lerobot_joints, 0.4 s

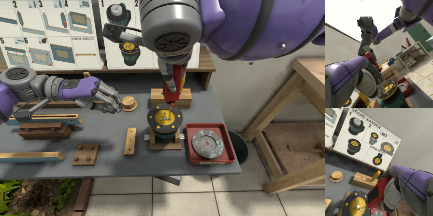R joints 119 25 -88 122 64 -104 110, 439 -16 312, 3 3 -100, 96 -27 2, 33, tips -3 23 121, 22 67 125, 6 75 126, -13 67 122. L joints 66 67 -58 103 151 -57 -89, 407 140 236, 1 -64 -77, -1 77 -64, 11, tips 15 -34 124, 24 -59 125, 6 -59 125, -10 -41 66. Torso joints 478. Base. Head 0 50. Camera 138 0 563, 64 0 -77, 0 -100 0
{"right_j1.pos": 118.7, "right_j2.pos": 24.7, "right_j3.pos": -87.6, "right_j4.pos": 122.3, "right_j5.pos": 63.5, "right_j6.pos": -103.6, "right_j7.pos": 109.5, "right_grip.pos": 34, "right_thumb_x.pos": -3.3, "right_thumb_y.pos": 23.3, "right_thumb_z.pos": 121.2, "right_index_x.pos": 21.8, "right_index_y.pos": 66.9, "right_index_z.pos": 124.5, "right_middle_x.pos": 6.1, "right_middle_y.pos": 74.8, "right_middle_z.pos": 125.7, "right_ring_x.pos": -12.6, "right_ring_y.pos": 66.7, "right_ring_z.pos": 122.0, "left_j1.pos": 65.5, "left_j2.pos": 67.3, "left_j3.pos": -58.1, "left_j4.pos": 102.6, "left_j5.pos": 151.0, "left_j6.pos": -56.8, "left_j7.pos": -89.2, "left_grip.pos": 11, "left_thumb_x.pos": 15.2, "left_thumb_y.pos": -33.6, "left_thumb_z.pos": 124.3, "left_index_x.pos": 23.9, "left_index_y.pos": -59.3, "left_index_z.pos": 125.4, "left_middle_x.pos": 6.4, "left_middle_y.pos": -59.2, "left_middle_z.pos": 125.3, "left_ring_x.pos": -9.7, "left_ring_y.pos": -40.5, "left_ring_z.pos": 66.4, "t1.pos": 478.2, "forward.pos": 0.0, "left.pos": 0.0, "turn_left.pos": 0.0, "pan.pos": 0.0, "tilt.pos": 50.4}

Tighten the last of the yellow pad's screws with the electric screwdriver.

{"right_j1.pos": 118.8, "right_j2.pos": 24.7, "right_j3.pos": -87.4, "right_j4.pos": 122.4, "right_j5.pos": 63.6, "right_j6.pos": -103.7, "right_j7.pos": 109.5, "right_grip.pos": 19, "right_thumb_x.pos": 14.4, "right_thumb_y.pos": 63.6, "right_thumb_z.pos": 106.8, "right_index_x.pos": 20.3, "right_index_y.pos": 46.1, "right_index_z.pos": 117.0, "right_middle_x.pos": 4.1, "right_middle_y.pos": 56.8, "right_middle_z.pos": 119.7, "right_ring_x.pos": -12.6, "right_ring_y.pos": 64.8, "right_ring_z.pos": 122.3, "left_j1.pos": 65.5, "left_j2.pos": 67.3, "left_j3.pos": -58.1, "left_j4.pos": 102.6, "left_j5.pos": 151.0, "left_j6.pos": -56.8, "left_j7.pos": -89.1, "left_grip.pos": 11, "left_thumb_x.pos": 14.9, "left_thumb_y.pos": -34.0, "left_thumb_z.pos": 124.3, "left_index_x.pos": 23.9, "left_index_y.pos": -58.9, "left_index_z.pos": 125.4, "left_middle_x.pos": 6.4, "left_middle_y.pos": -59.3, "left_middle_z.pos": 125.3, "left_ring_x.pos": -9.7, "left_ring_y.pos": -40.5, "left_ring_z.pos": 66.0, "t1.pos": 478.0, "forward.pos": 0.0, "left.pos": 0.0, "turn_left.pos": 0.0, "pan.pos": 0.0, "tilt.pos": 50.4}
